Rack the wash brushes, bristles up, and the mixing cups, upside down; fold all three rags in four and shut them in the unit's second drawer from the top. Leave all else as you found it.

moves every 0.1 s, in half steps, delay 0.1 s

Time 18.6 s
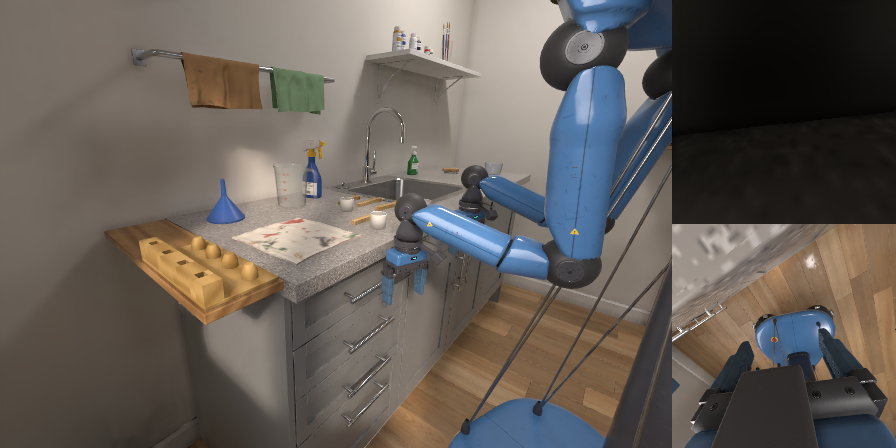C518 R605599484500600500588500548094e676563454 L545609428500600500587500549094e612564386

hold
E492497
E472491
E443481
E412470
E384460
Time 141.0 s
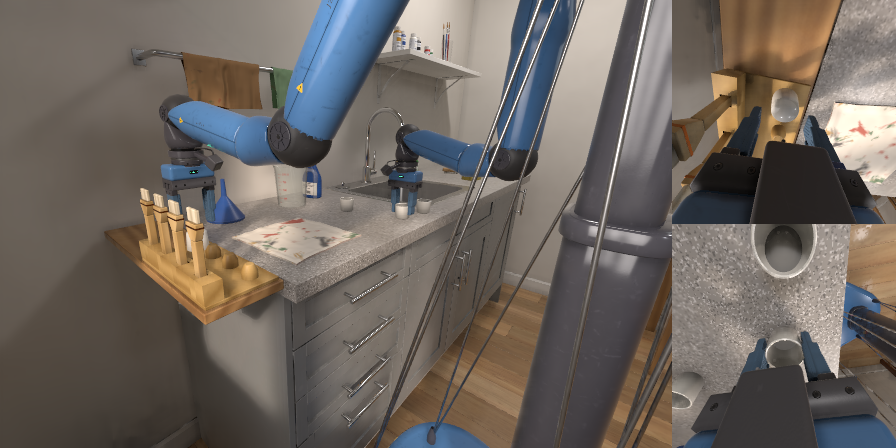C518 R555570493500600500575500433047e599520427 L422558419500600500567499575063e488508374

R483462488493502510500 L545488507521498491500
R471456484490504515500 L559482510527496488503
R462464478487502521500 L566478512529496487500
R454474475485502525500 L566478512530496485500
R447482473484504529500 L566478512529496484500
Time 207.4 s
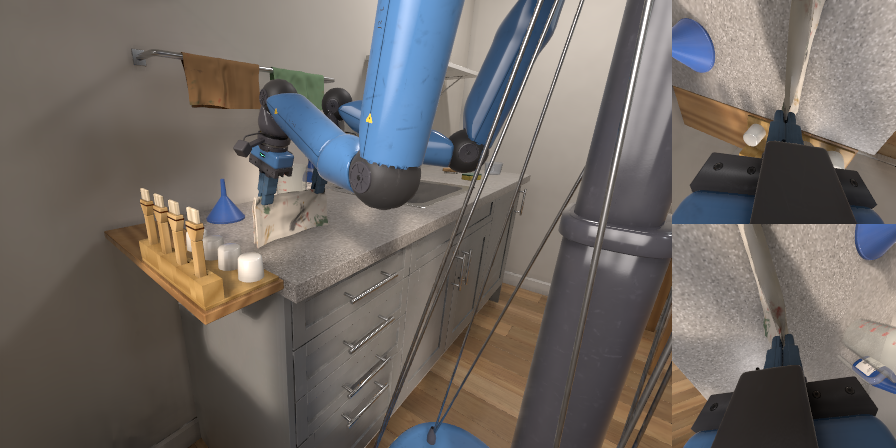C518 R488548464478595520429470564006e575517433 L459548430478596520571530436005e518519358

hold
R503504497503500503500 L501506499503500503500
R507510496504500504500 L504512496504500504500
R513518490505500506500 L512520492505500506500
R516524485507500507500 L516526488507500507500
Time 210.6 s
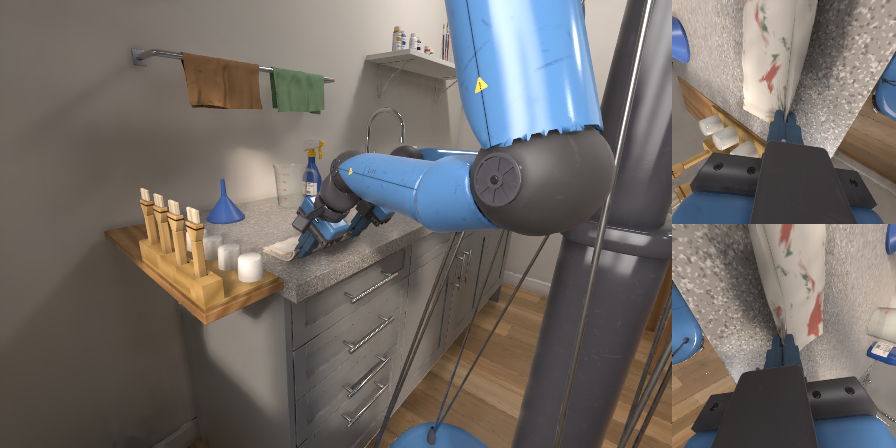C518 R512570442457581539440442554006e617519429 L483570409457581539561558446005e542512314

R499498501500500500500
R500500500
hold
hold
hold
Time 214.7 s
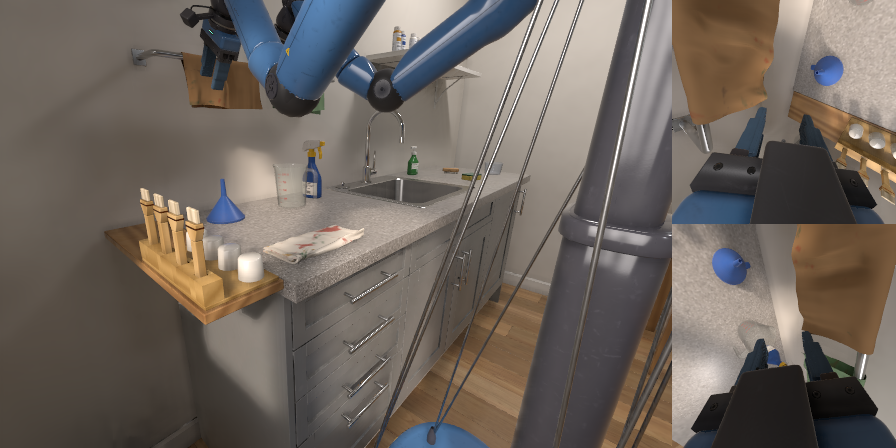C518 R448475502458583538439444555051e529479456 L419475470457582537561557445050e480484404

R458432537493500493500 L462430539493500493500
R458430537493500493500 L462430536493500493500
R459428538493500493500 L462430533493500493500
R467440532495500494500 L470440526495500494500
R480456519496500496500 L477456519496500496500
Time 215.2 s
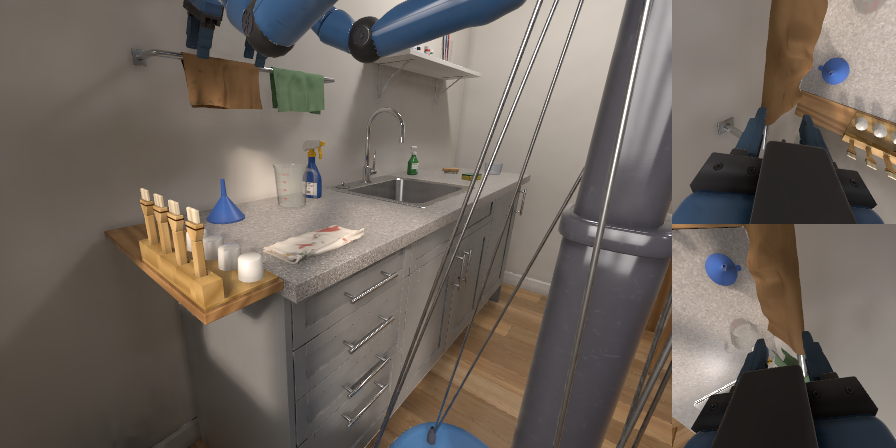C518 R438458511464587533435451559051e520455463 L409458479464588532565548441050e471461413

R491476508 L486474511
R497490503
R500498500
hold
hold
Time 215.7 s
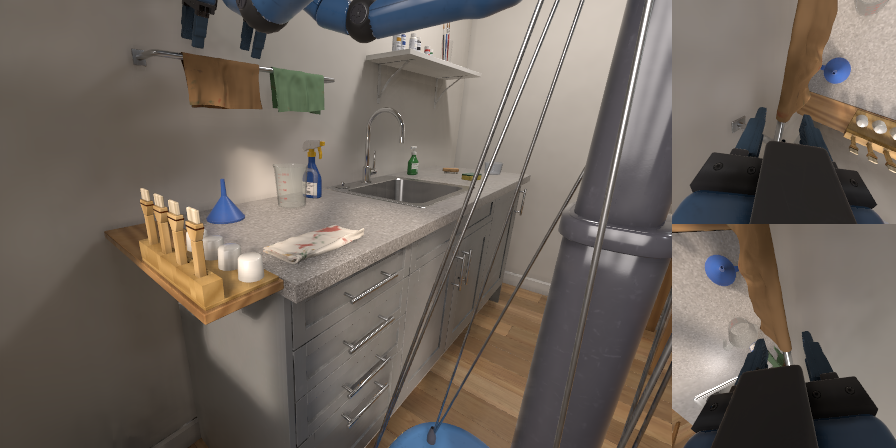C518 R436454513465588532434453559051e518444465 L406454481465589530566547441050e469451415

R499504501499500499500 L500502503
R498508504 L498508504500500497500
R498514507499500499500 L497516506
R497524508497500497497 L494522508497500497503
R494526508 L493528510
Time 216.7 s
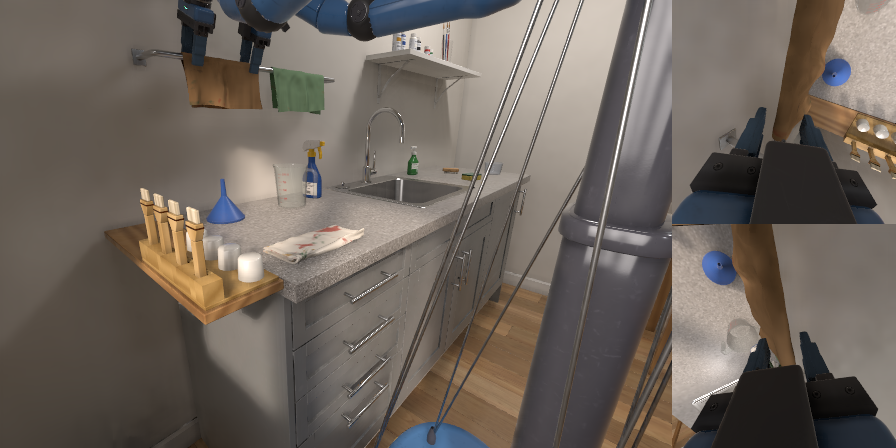C518 R432465517468590530433456560044e518442467 L403465485467590529567543440050e468451414

R497508503 L499510501
hold
hold
R501498499500500500497
L500498500500500500497
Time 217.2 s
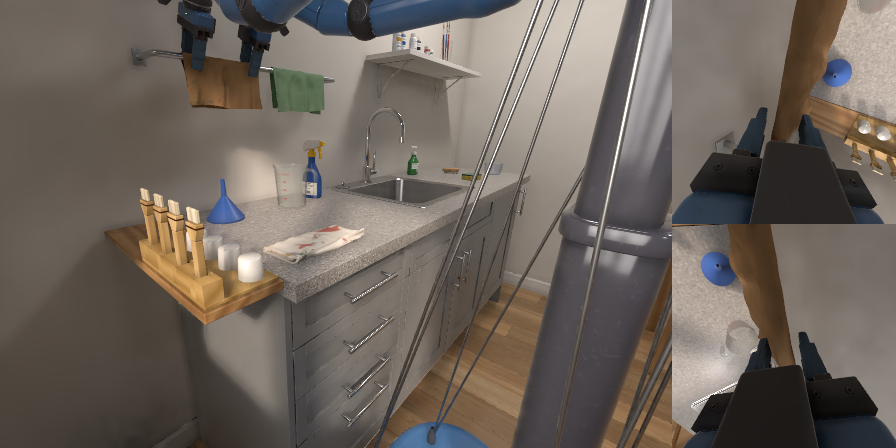C518 R432467518467590529434456561038e518442467 L403466485468590528567543440047e468451414

R501498499501500499497
L500500500500500500497
R500500500500500500497
R500500500 L501498499500500500497
R501498499500500500497 L501498499
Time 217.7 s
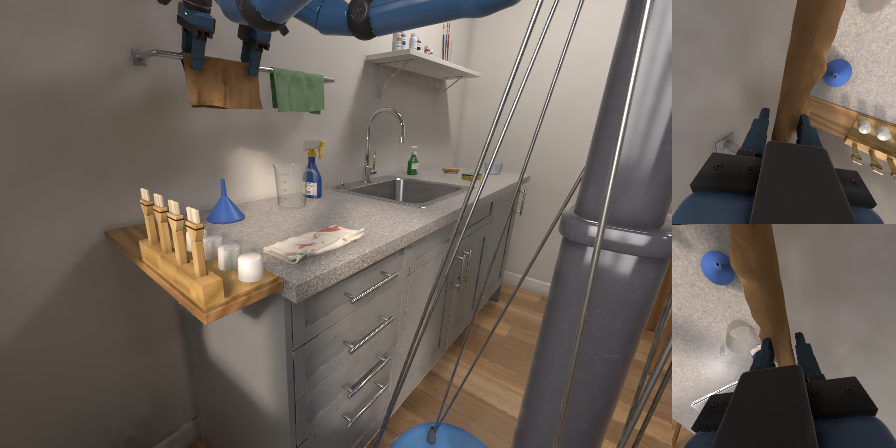C518 R432467518468590529433457560032e518441467 L403466485468590528567543440038e468451414

L501500499500500500497
R501500499500500500497
R500500500 L500498500500500500497
R500498500500500500497
L500498500501500501497
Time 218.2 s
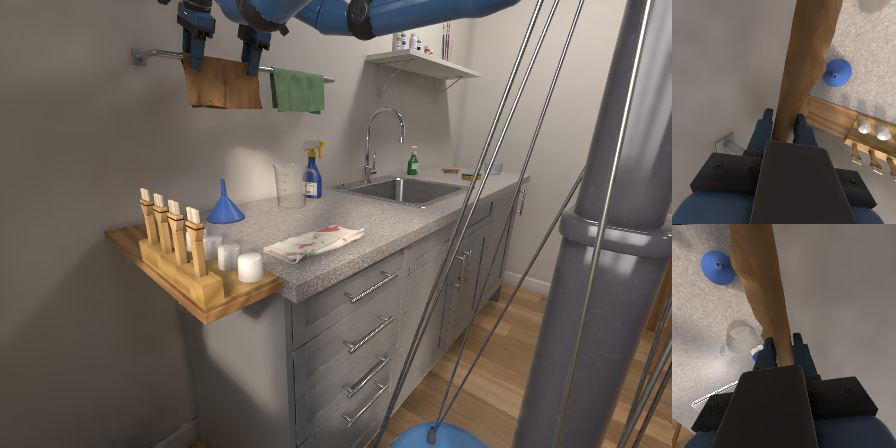C518 R432467518468590529433457560023e518442467 L403466485468590528567543440032e468451414

R501500499500500500497
L501500499500500500497
R501500499500500500497
L501498499500500500497
hold
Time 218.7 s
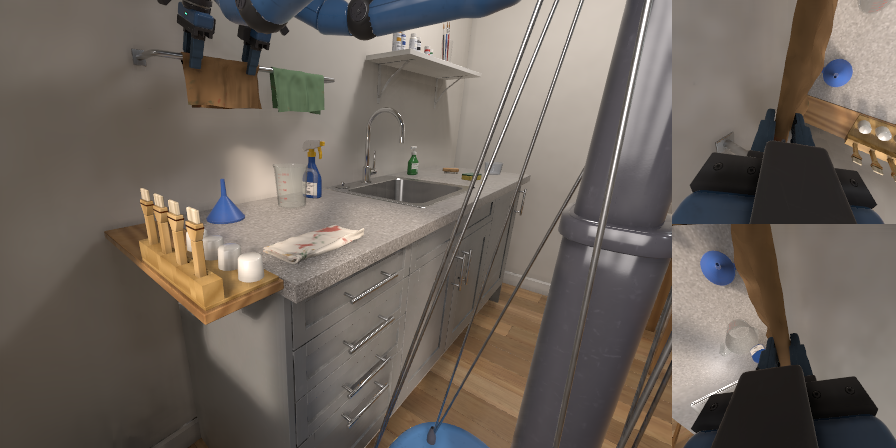C518 R432466518468590530433456560019e518441467 L402467485467590529567543440023e468451414

L501498499500500500497
hold
L503500497500500500497
hold
hold
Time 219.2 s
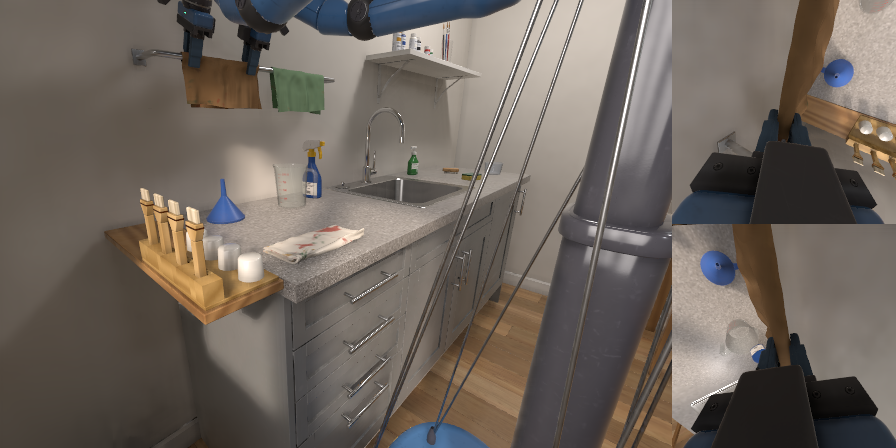C518 R432466518468590529433456560019e518442467 L402466485467590529567544440019e468451414

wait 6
R503498497 L504498499
R503496497 L506496497
R504494496 L506494497499500499497
R504492496 L504492496
R507490496500498500497 L506490495
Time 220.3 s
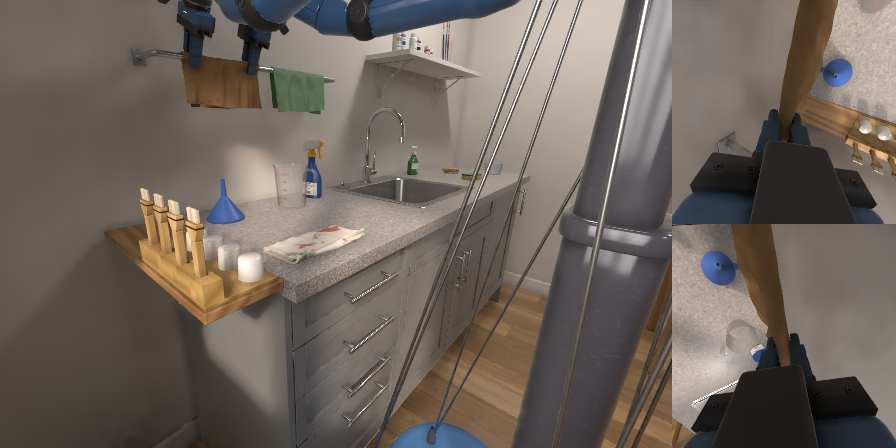C518 R432466518468590529433457561019e518442467 L402466485468590528567543440019e468450415

R507490496 L506488495
R506490495 L506488495
R506490495500500500500 L506488495
R506488495 L506488495
R507488493 L507488496
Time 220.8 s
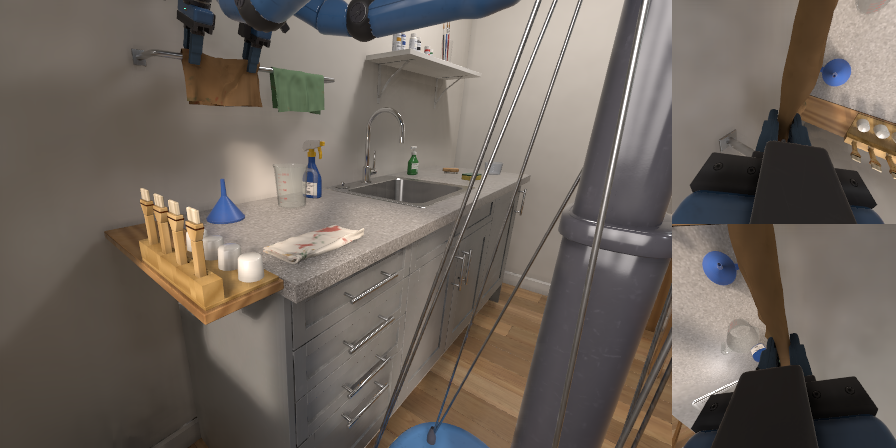C518 R433465517468590529433457561018e518442467 L403464485468590528567543440019e468450415

R507486493 L507486496
R506486492 L507486493
R506486492 L507486493
R507486493 L506486495
R507486493 L506486495
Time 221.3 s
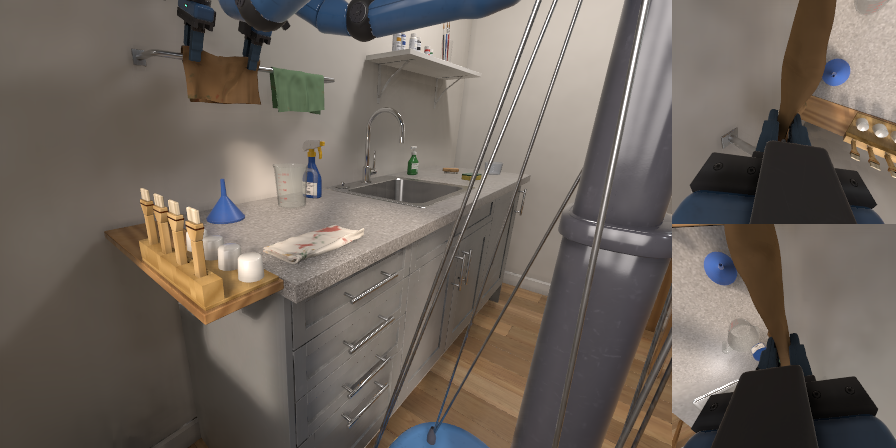C518 R433463516468590529433457561018e518442467 L404462484468590528567543439019e468450415

R507488493 L506486495
R506490495 L507488496
R506494497500500500497 L506494497500500500497
R503496500 L501498499
R500496500 L500498500
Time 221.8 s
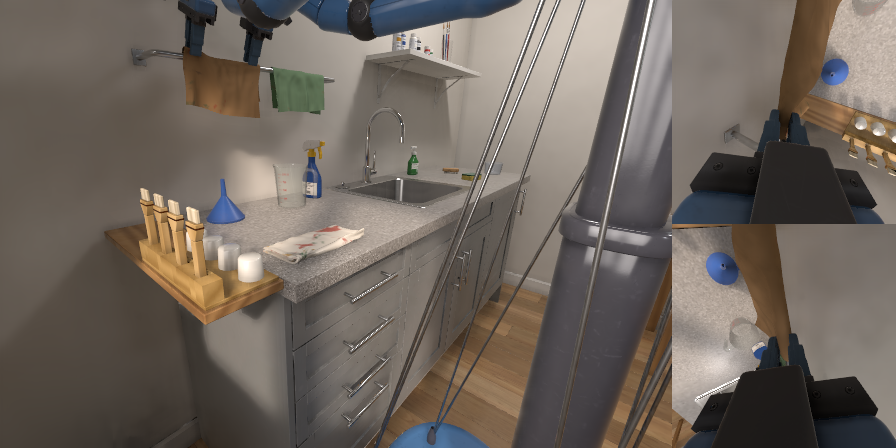C518 R435460515468590529433456560016e518442467 L405460483468590529567543440016e468449415

R500494500 L501496499
R500500500500500500497 L500500500500500500497
hold
R501500499500500500497 L501500499500500500497
hold
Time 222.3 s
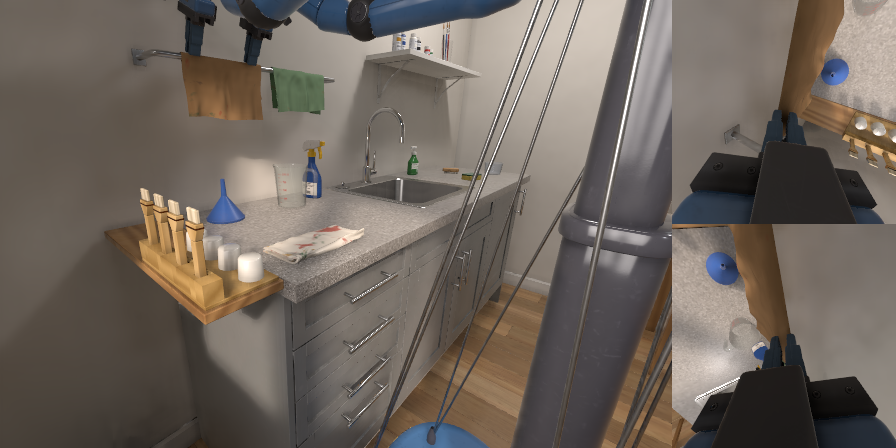C518 R435460515468590529433457560004e518442467 L405460483468590528567543440003e468449415

R501500499500500500497 L500500500500500500497
L500500500
R500500500
hold
hold
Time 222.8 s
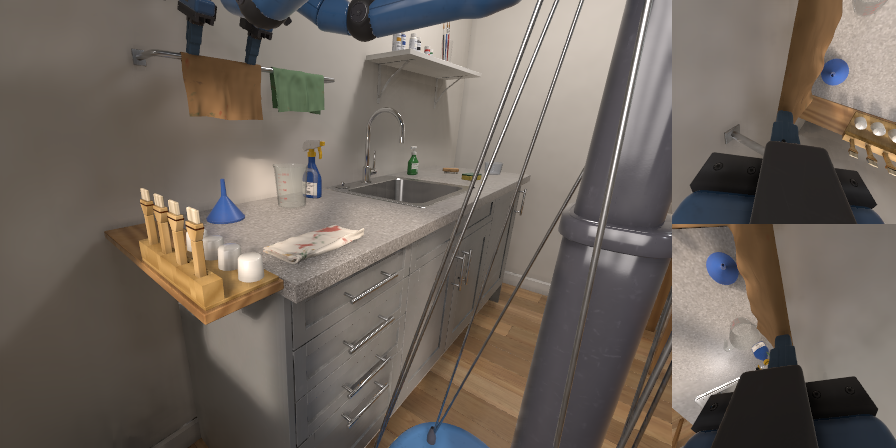C518 R434460515468590529433457560000e518442467 L405460483468590528567543440000e468449415

hold
hold
hold
hold
hold
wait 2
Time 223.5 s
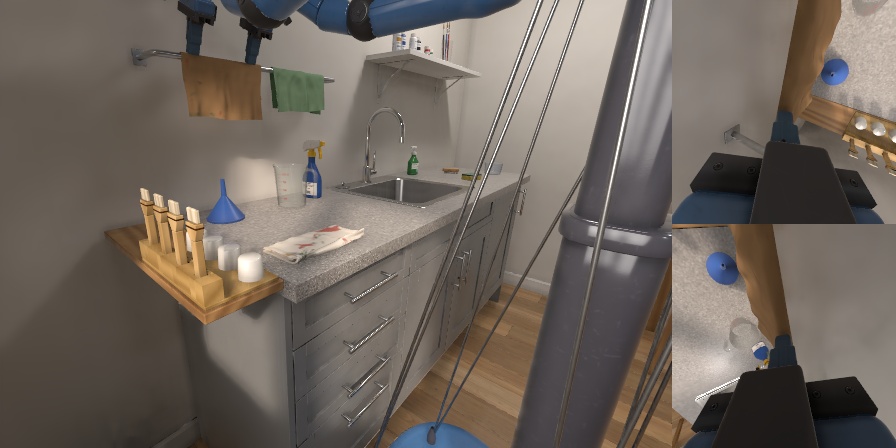C518 R435460515468590529433457560000e518442467 L405460483468590528567543440000e468449415

R501498499500500500536 L501498499500500500536
hold
hold
R500500500
hold
hold
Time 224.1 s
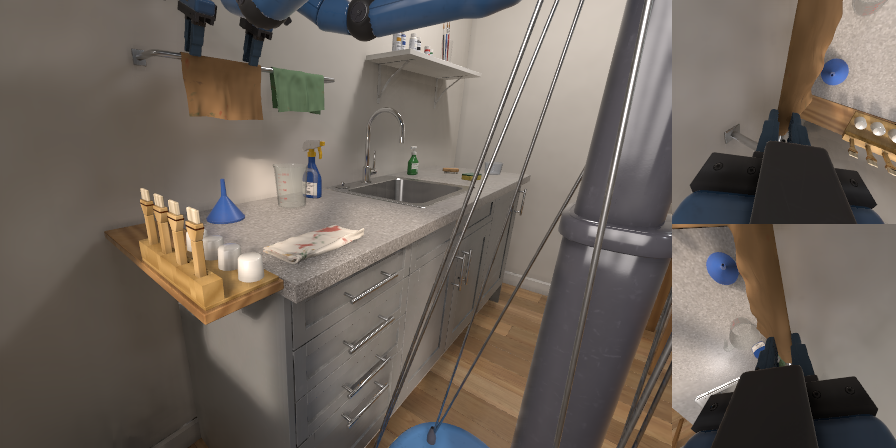C518 R435460515468590529433457560036e518442467 L405460483468590528567543440032e468449415

hold
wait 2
R501500499 L501500499
R500502500 L501504499
R500508500 L501508499
R499512501 L501512499501500501500
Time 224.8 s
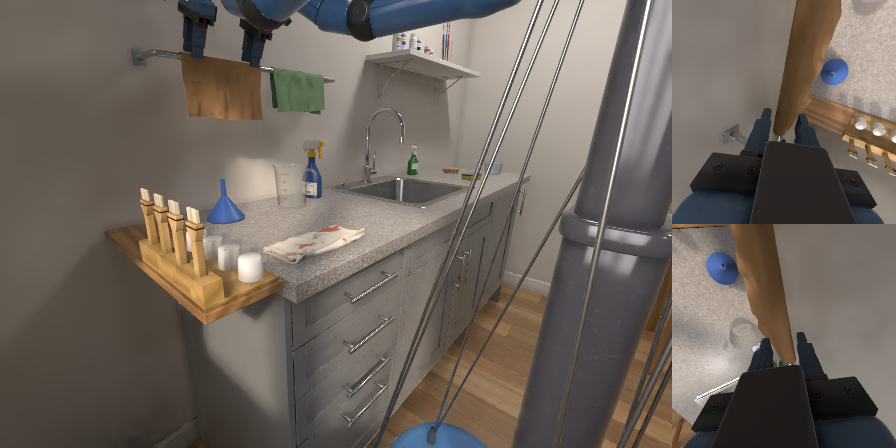C518 R434461516468590529433457560036e518443467 L405461483468590528567543440036e468450415

R497514503501500501500 L500514500
R499514501 L499514501
R500510500 L499510501
R501504499 L500508500
R503502497 L501506499
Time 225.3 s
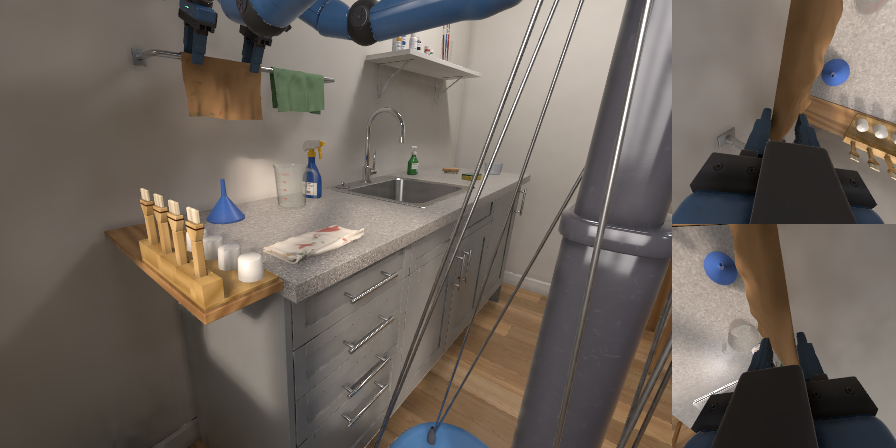C518 R434464516467590529433456560036e519445467 L405464483467590529567544440036e469453414

hold
R501500499
hold
hold
hold
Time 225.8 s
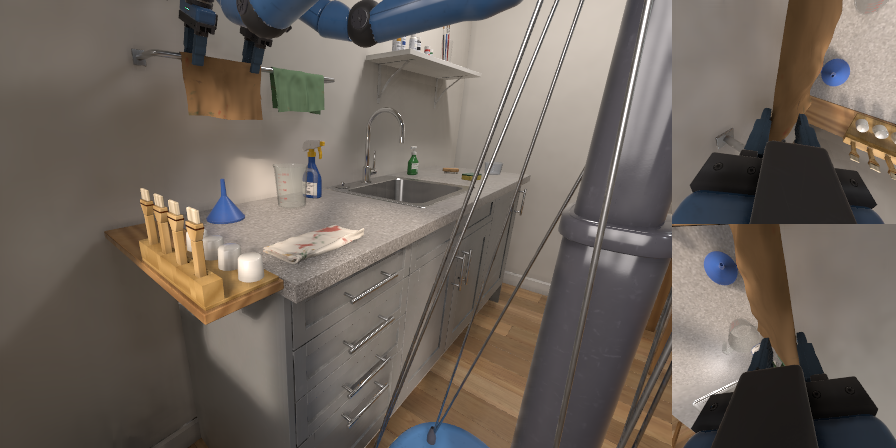C518 R434465516467590529433456560036e519446466 L405465483467590529567544440036e469453414

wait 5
R501498499 L503498497
R503498497
hold
hold
hold
hold
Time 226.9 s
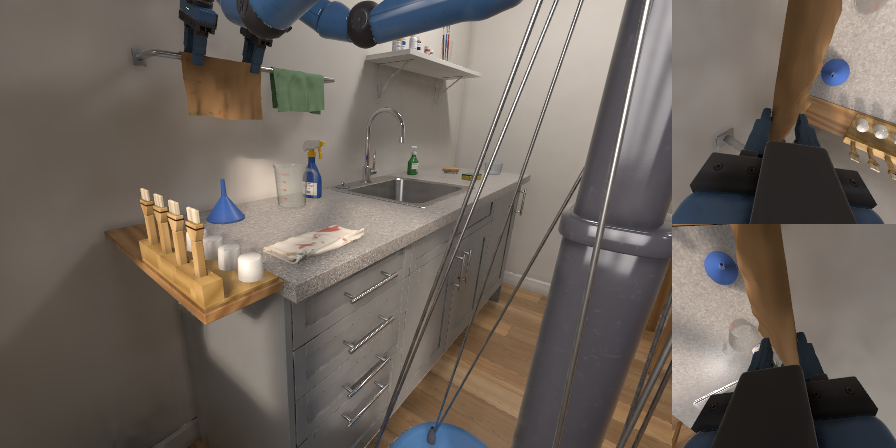C518 R434465516467590529433456560036e519446466 L405464483467590529567544440037e469453414

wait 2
L504500499
R503500497
R501502499 L501502499
R500504500 L501504499
R500504500 L500506500
R500506500 L501506501
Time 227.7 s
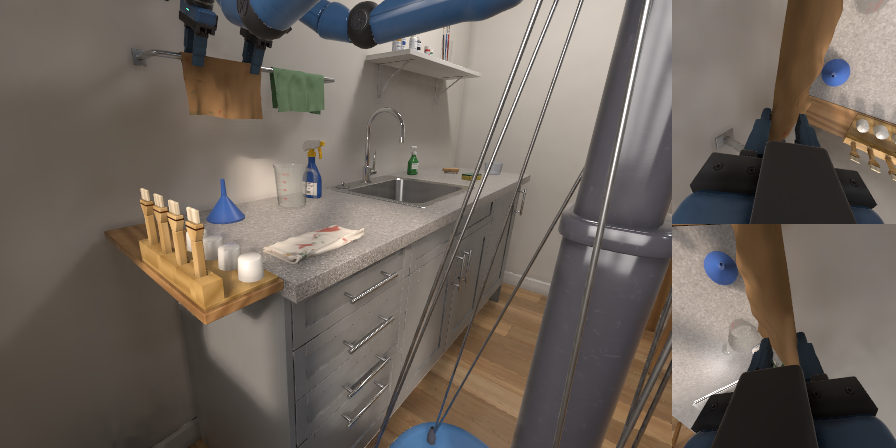C518 R434465516467590530433456560036e519446466 L405465484467590529567544440037e469454414

R499506501 L500506500
R500506500 L500506500
R500504500 L500506500
R500504500 L500506500
R500506500 L500508500
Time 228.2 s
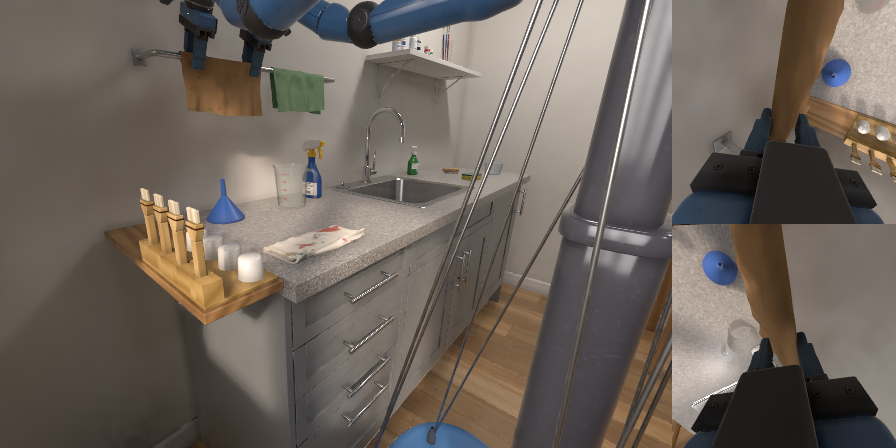C518 R433467516467590530433456560036e519446467 L404467484467590529567544440037e469454414

R500506500 L500508500
R500506500 L500508500
R500506500 L500508500
R499508499 L501508499
R499508499 L501508499
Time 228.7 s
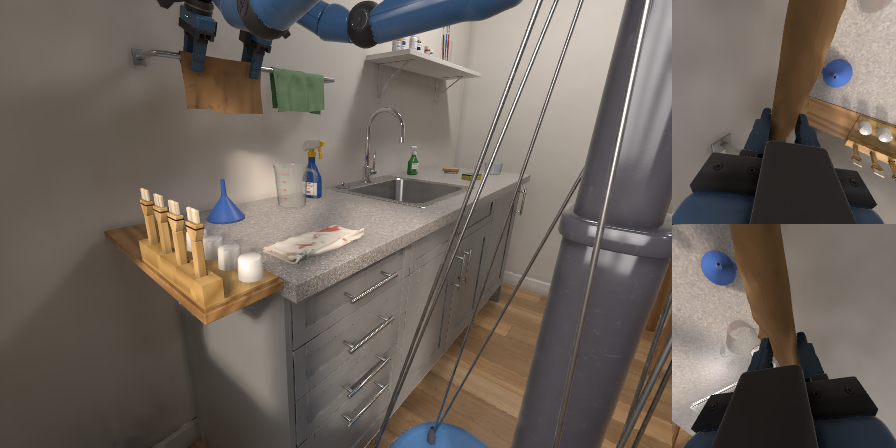C518 R433469517467590530434456560037e519446467 L403468485467590529567544440037e469454414

R501508499 L500510497
R501508499 L500510497
R501508499 L501508499
L503506497
hold
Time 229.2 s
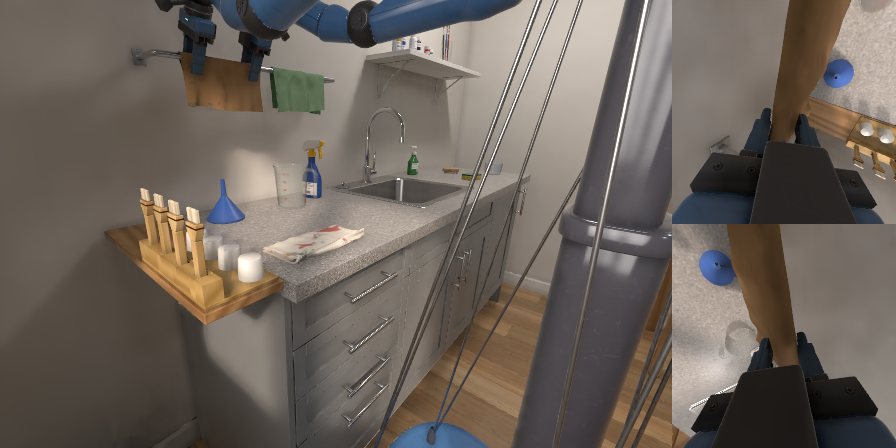C518 R432470518467590530433456560037e519446467 L402470485467590529567544440037e469454414

hold
hold
hold
hold
hold
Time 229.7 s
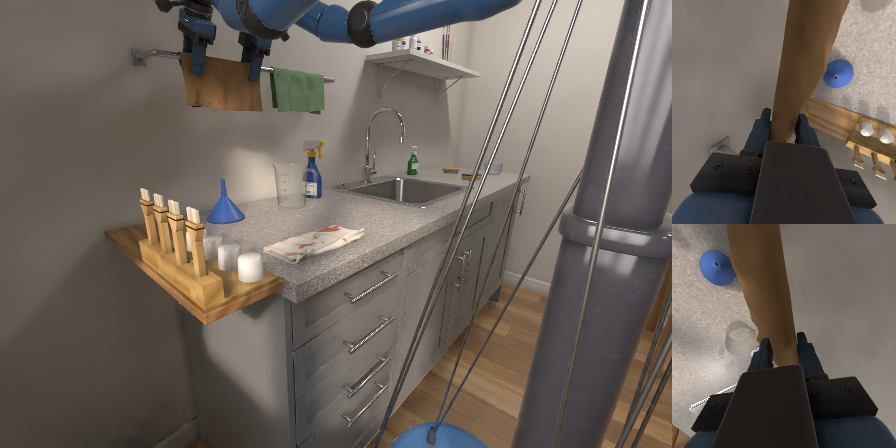C518 R432470518467590529433456560037e519446467 L402470485467590529567544440037e469454414

hold
hold
hold
hold
hold
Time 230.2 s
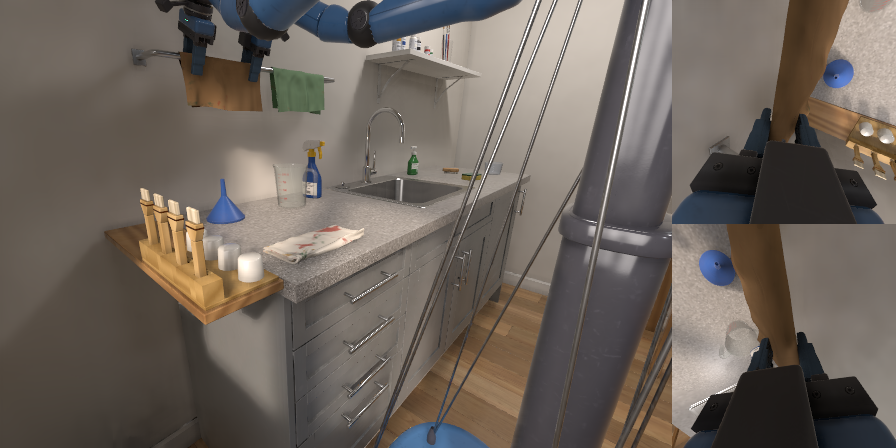C518 R432470518467590529433456560037e519446467 L402470485467590529567544440037e469454414

hold
R497496500 L500496500
R493492504500500500497 L496492504500500500497
R496490504 L496490504
hold
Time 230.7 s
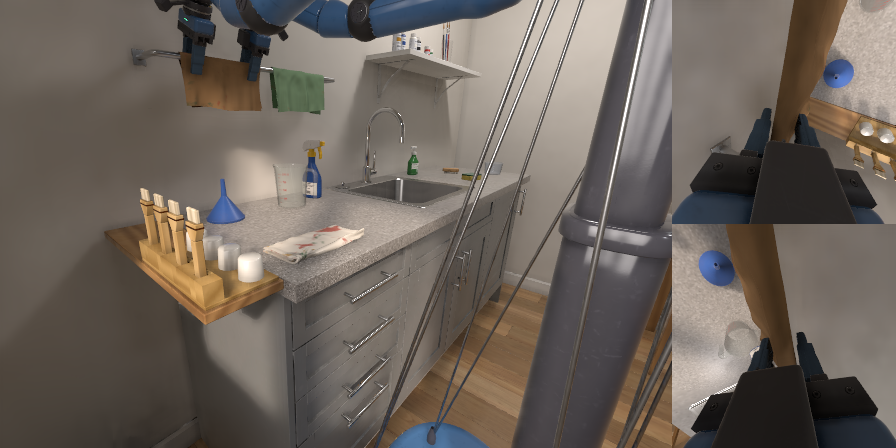C518 R431469518467590529433456560036e518442467 L402469486467590529567544440036e469452414

R500500500 L500500500
R500500500500500500497
R500500500 L500500500500500500497
R500498500500500500497
L501498499500500500497
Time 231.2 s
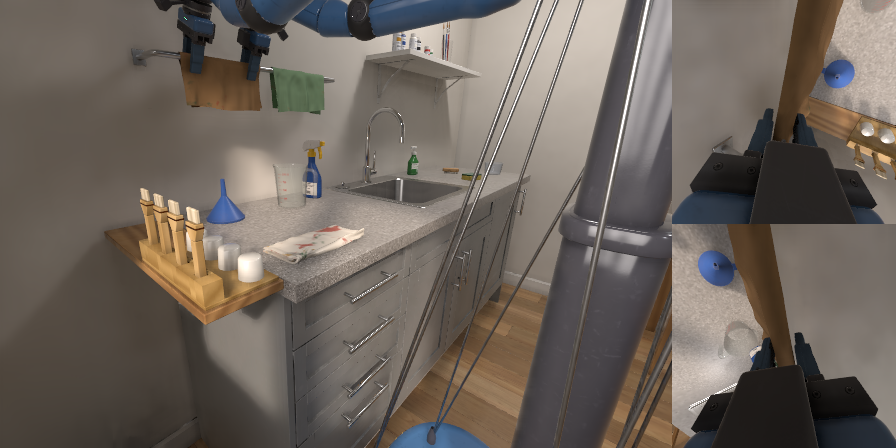C518 R431469519467590529433456560028e518441467 L402469486467590529567544440031e468451414

R501498499500500500497
L501500499500500500497
R501500499500500500497 L500500500
L501500499500500500497
R501500499500500500497
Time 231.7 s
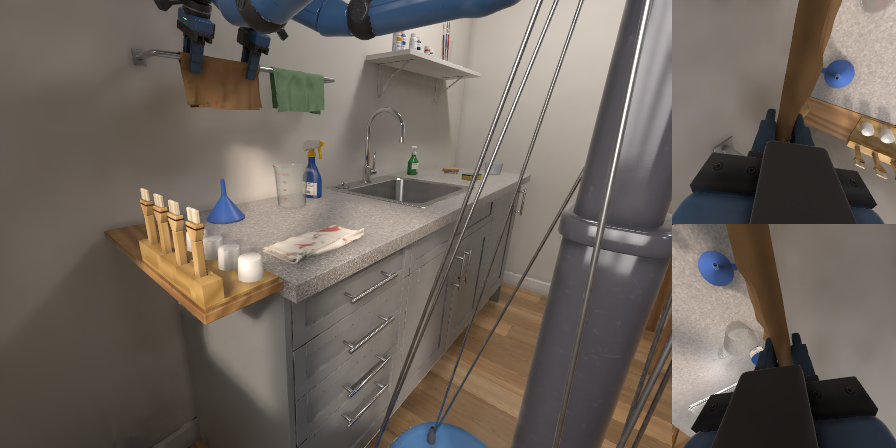C518 R431469519467590529433456560023e518441467 L401469486467590529567544440024e468451414

L503500497500500500497
hold
hold
hold
hold
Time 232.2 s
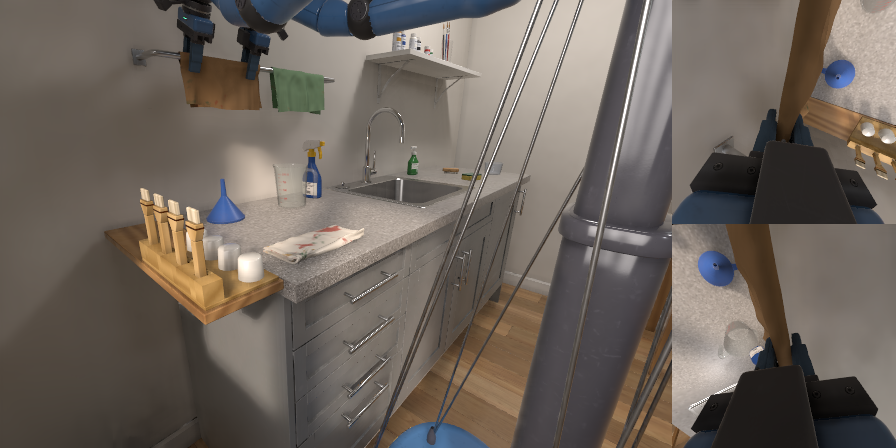C518 R431469519467590529433456560023e518441467 L401469486467590529567544440023e468451414

hold
hold
hold
hold
hold
hold
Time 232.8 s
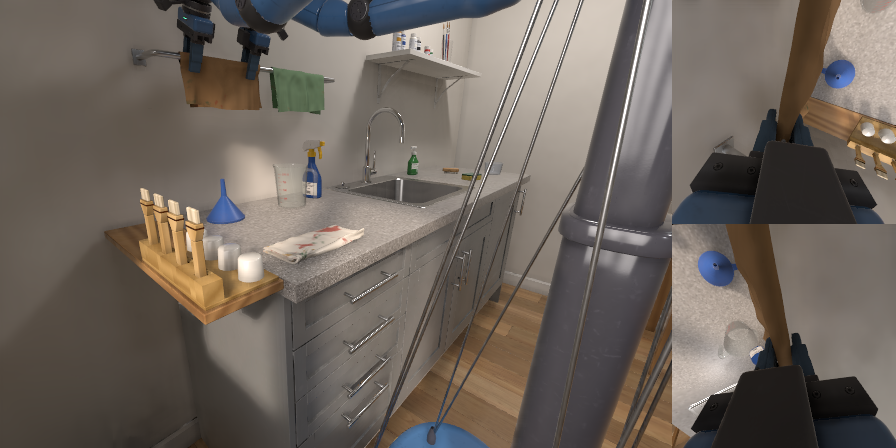C518 R431469519467590529433456560023e518441467 L401469486467590529567544440023e468451414

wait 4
R503498497 L503498497
R503496497 L503496497
R504492496 L504494496
R504490496 L504492496
R506490495 L504492496
R506488495 L506490495
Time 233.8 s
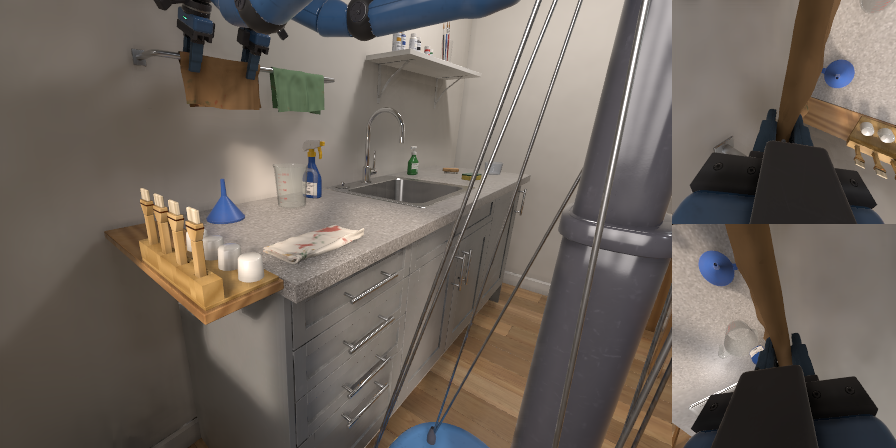C518 R431469519468590529433457561023e518442467 L402469486468590529567543440023e468451414

R506488495 L506488495
R506488495 L506488495
R506490495 L504492496500500500497
R503496497500500500497
R501498499 L501498499
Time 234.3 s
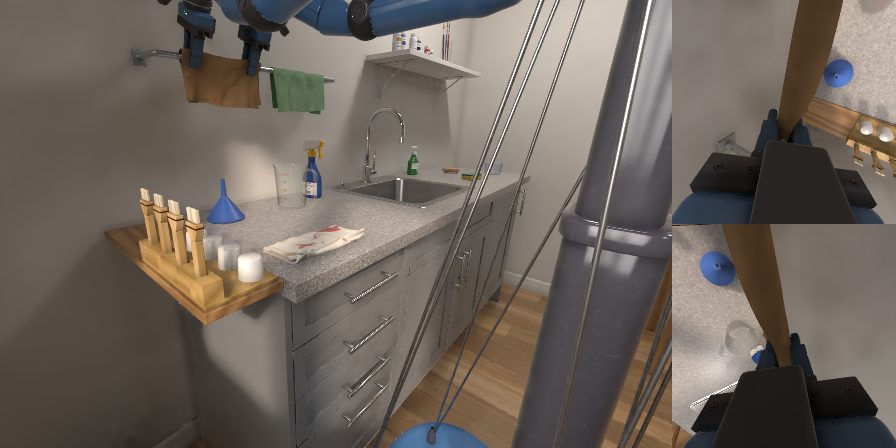C518 R432466518467590529434456560020e518442467 L402466485467590529567544440021e468451414

R503496497 L503496497500500500497
R503494497 L503494497500500500500
R504492496 L504492496
R504490496 L504490496
R504492496500500500497 L504490496
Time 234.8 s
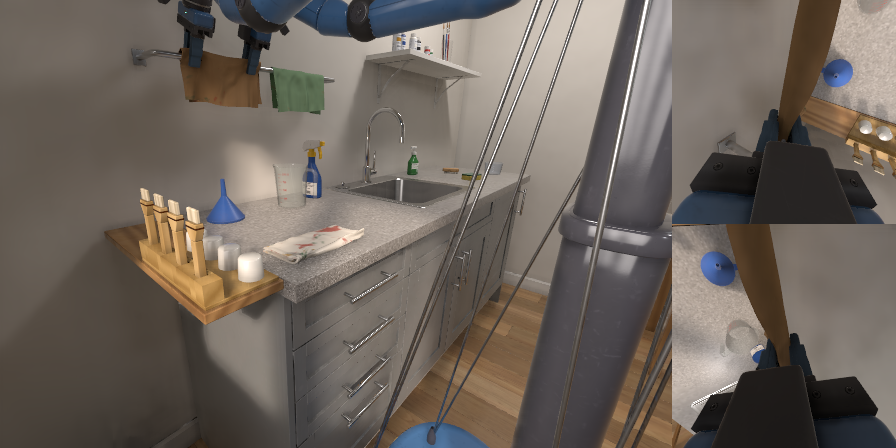C518 R432466518467590529434456561019e518442467 L403466485467590529567544440019e468451414

R504490496 L507490496
R506488495 L507488496
R506486495 L507488496
R506488495 L507488496
hold
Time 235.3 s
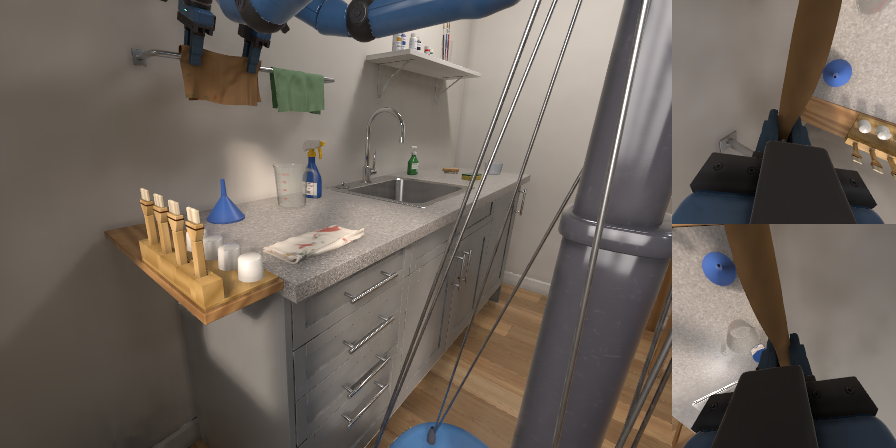C518 R433465517468590529434457561018e518442467 L403465485468590529567543440019e468451415

L504494496
hold
hold
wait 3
R506494497 L504494496
L504492496
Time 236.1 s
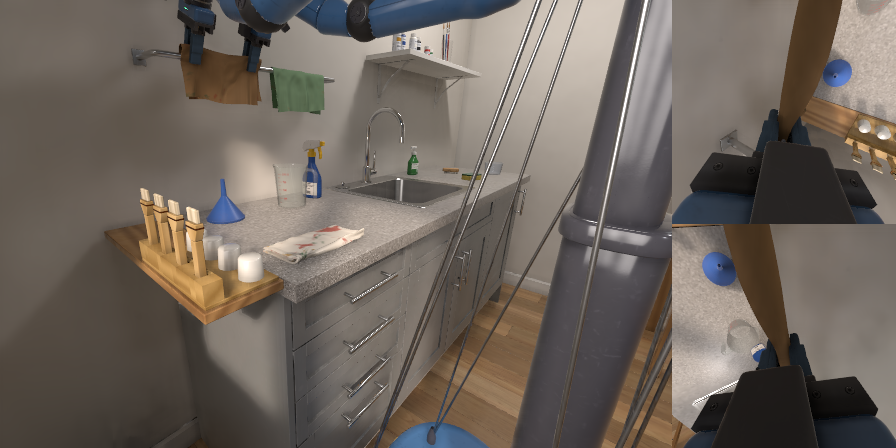C518 R433464517468590529434456561018e518442467 L403464485467590529567544440019e468451415

R504492496
hold
R504492496 L504490496
R506492495
R506490495 L504490496
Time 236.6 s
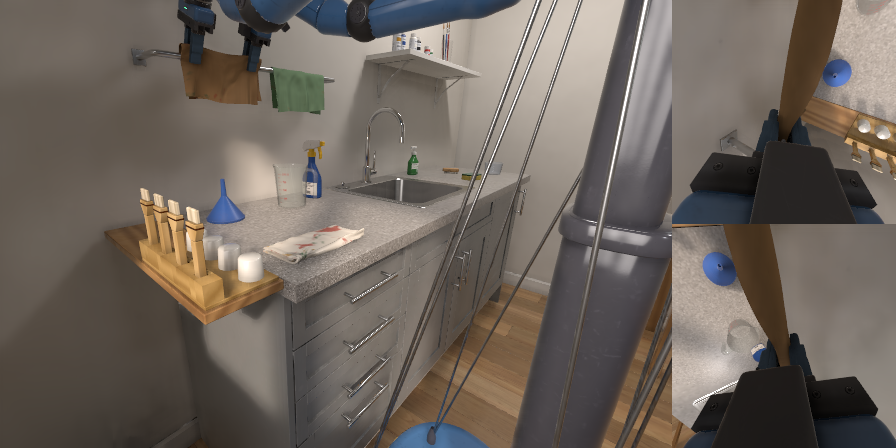C518 R433464517468590529434456561018e518443467 L403464485468590529567543440019e468451415

L504492496
R504492496 L504492496
hold
R506490495 L504492496
L504492496
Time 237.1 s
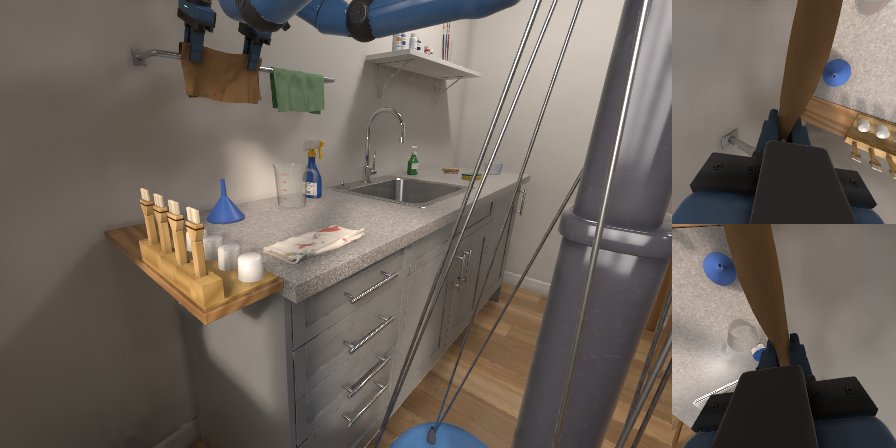C518 R433463517468590529434456561018e518442467 L404463484468590529567543440019e468451415

R504492496 L504492496
R504492496
L504492496
R504492496
R506490495 L504492496
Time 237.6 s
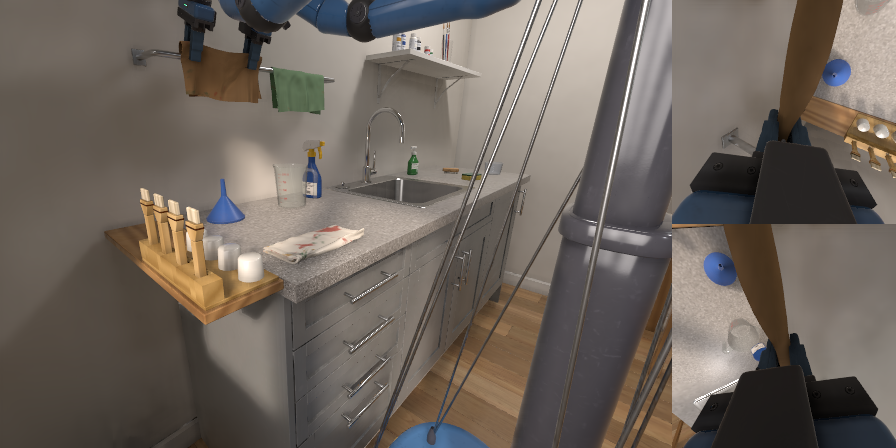C518 R433462516468590529434456561018e518442467 L404462484468590529567543440019e468450415

hold
hold
R501502499500500500497 L501500499500500500497
hold
hold
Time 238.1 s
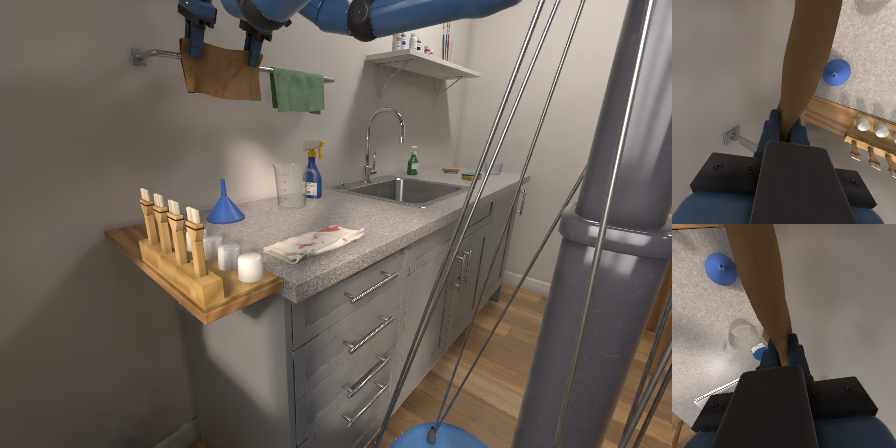C518 R434461516467590529434456561016e518443467 L404461484467590529566544440016e468450415

L500504500499500499497
R500502500499500499497
L499506501500500500497
hold
L499508501499500499497
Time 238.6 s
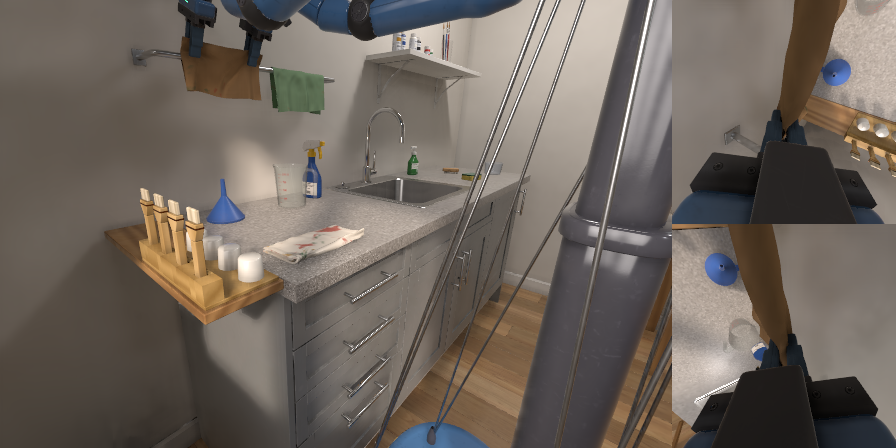C518 R434461516467590529434456561013e518442467 L404461484467590530566544440011e468450415

hold
R499504501 L497510503499500499497
hold
hold
hold
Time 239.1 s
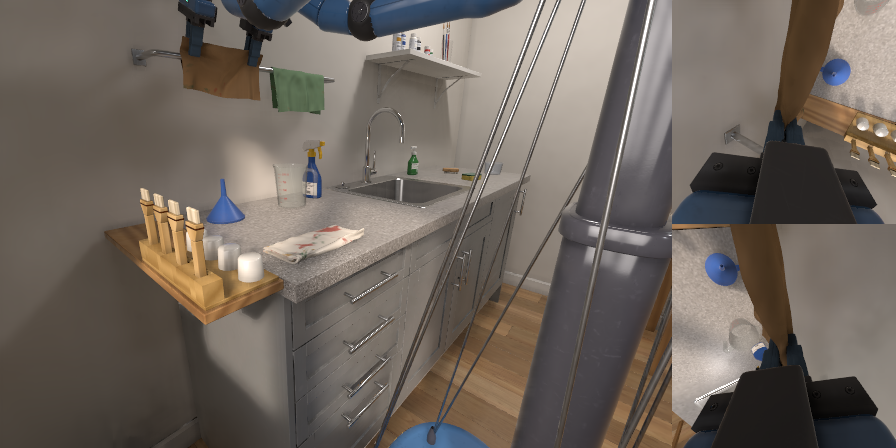C518 R434461516467590529434456561013e518442467 L405460483467590529566544440007e468450415

hold
hold
hold
hold
hold
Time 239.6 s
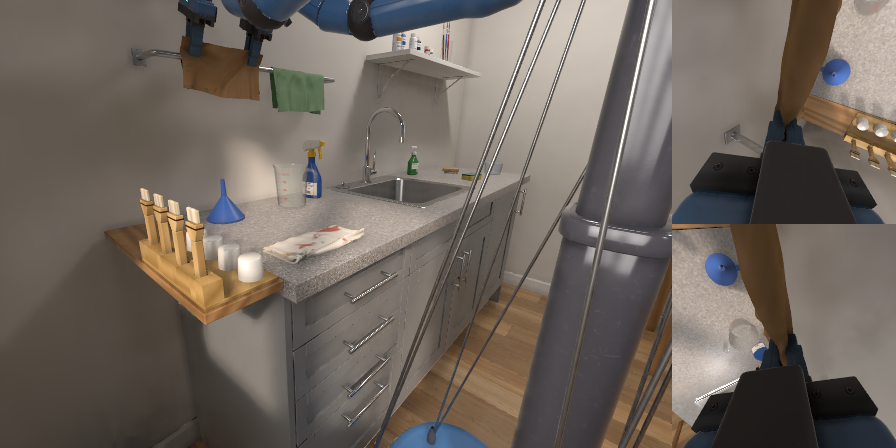C518 R434461516467590529434456561013e518442467 L405460483467590529566544440007e468450415

hold
hold
hold
hold
hold
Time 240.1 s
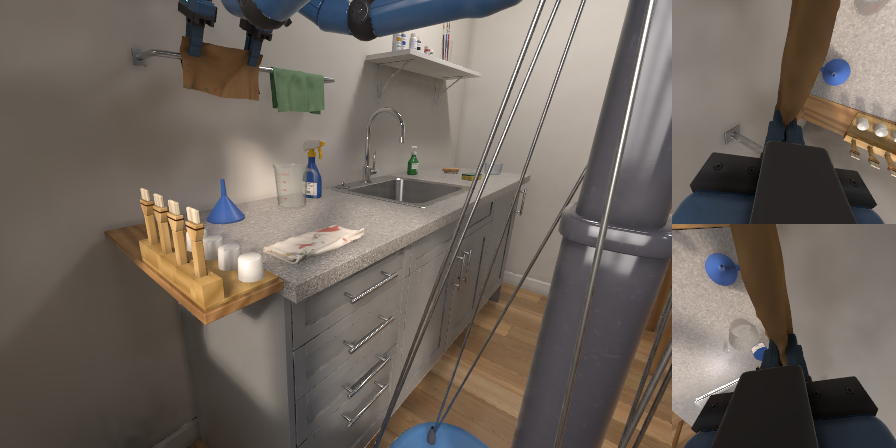C518 R434461516467590529434456561013e518442467 L405460483467590529567544440007e468450415

hold
hold
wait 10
R497504503500500500494
R497504503500500500494
R499504501501500499494
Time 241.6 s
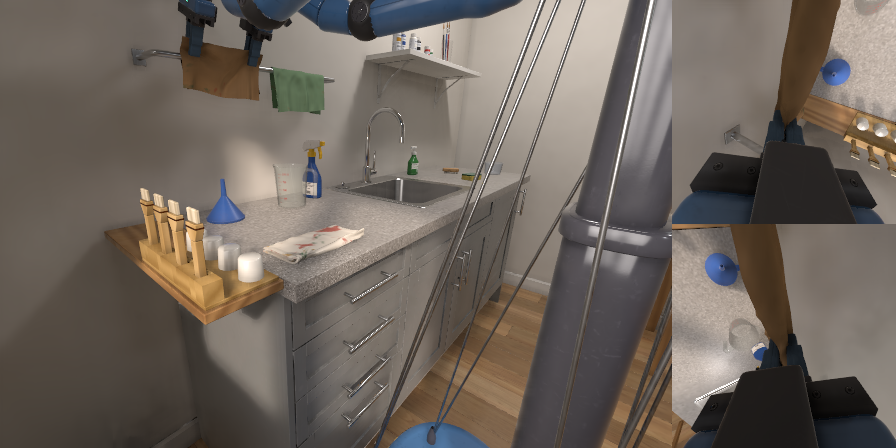C518 R434461516467590529434456561013e518442467 L405460483467590529567544440007e468450415

hold
R497504503499500499500
hold
hold
hold
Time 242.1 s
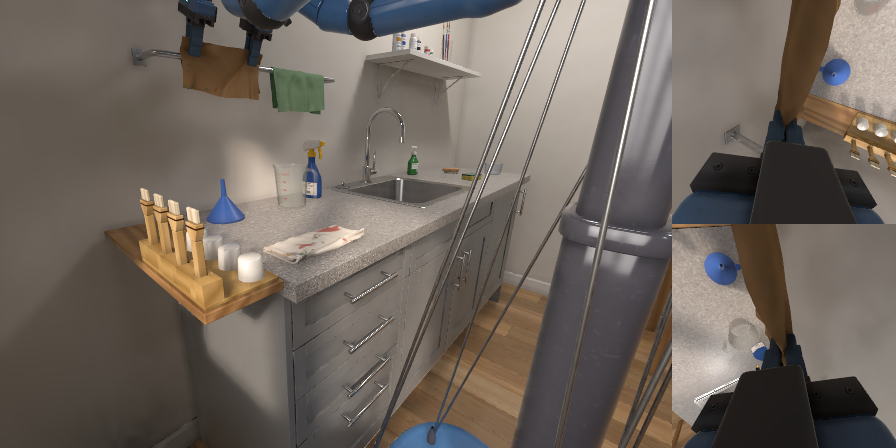C518 R434461516467590530434456560008e518442467 L405460483467590529567544440007e468450415

hold
hold
hold
hold
hold
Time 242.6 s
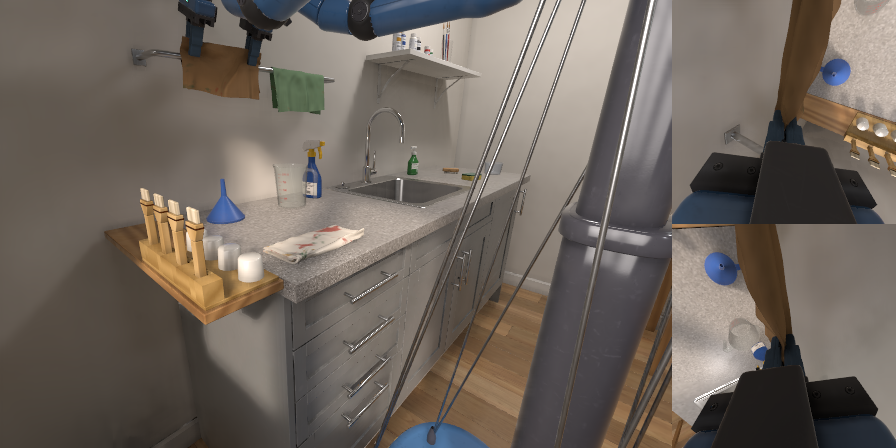C518 R434461516467590530434456560008e518442467 L405460483467590529566544440007e468450415

hold
hold
hold
R500500500500500500500 L499504501500500500500
R501494499501500501500 L503498500
